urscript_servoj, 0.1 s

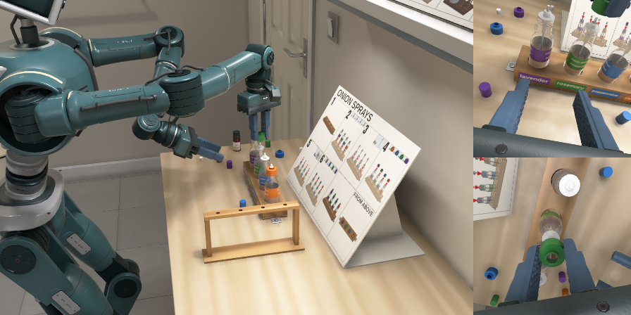R joints 96 9 -94 60 -83 90 -69, 563 -40 1011, -1 0 -100, -87 -49 1, 26. L joints 94 6 -122 119 -156 94 -53, 452 2 950, 88 -1 -48, -1 -100 0, 49. Torso joints 413. Base. Camera 301 -1313 1575, 14 89 -44, 98 -17 -4
servoj([1.6707, 0.1621, -1.6463, 1.0444, -1.4478, 1.5731, -1.2008]) # right
rq_move(196) # right
servoj([1.6462, 0.1133, -2.1264, 2.0786, -2.7178, 1.6481, -0.9246]) # left
rq_move(141) # left
set_torso([0.413])
set_base([0.000, 0.000, 0.0000])

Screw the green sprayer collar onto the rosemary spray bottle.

servoj([1.6599, 0.1613, -1.6544, 1.0486, -1.4613, 1.5556, -1.2062]) # right
rq_move(255) # right
set_base([0.000, 0.000, -0.0003])
